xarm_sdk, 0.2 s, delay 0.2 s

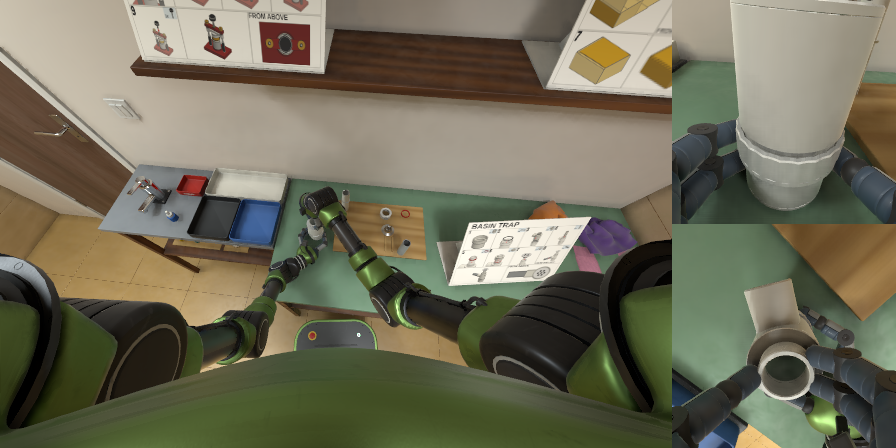R 542 79 935, 0 0 -100, -74 -67 0, 31, tips 0 -24 144, 12 24 146, -12 24 146. L 538 80 827, 94 -25 -24, -25 -97 0, 53, tips 0 36 145, 12 -36 147, -12 -32 146. Base. Camera 97 0 1764, 46 -1 -89, -2 -100 0
right.set_servo_cartesian([541.8, 79.4, 934.7, -179.9, -0.1, -47.9])
right.set_gripper_position(209)
right.move_thumb(0.0, -24.4, 144.3)
right.move_index(11.5, 23.7, 146.2)
right.move_middle(-11.5, 23.8, 146.5)
left.set_servo_cartesian([538.4, 80.4, 827.2, 179.7, -76.4, -14.4])
left.set_gripper_position(358)
left.move_thumb(0.0, 36.5, 144.9)
left.move_index(11.5, -35.7, 146.5)
left.move_middle(-11.5, -31.7, 146.1)
base.move(0.0, 0.0, 0.0)

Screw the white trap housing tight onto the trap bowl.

right.set_servo_cartesian([541.7, 79.7, 934.9, -180.1, -0.1, -37.0])
right.set_gripper_position(234)
right.move_thumb(0.0, -27.0, 144.5)
right.move_index(11.5, 26.0, 146.3)
right.move_middle(-11.5, 26.1, 146.6)
left.set_servo_cartesian([538.1, 80.1, 826.7, 180.4, -76.3, -15.0])
left.set_gripper_position(261)
left.move_thumb(0.0, 11.2, 138.2)
left.move_index(11.5, -14.4, 142.3)
left.move_middle(-11.5, -10.8, 140.6)
base.move(0.0, 0.2, 0.0)
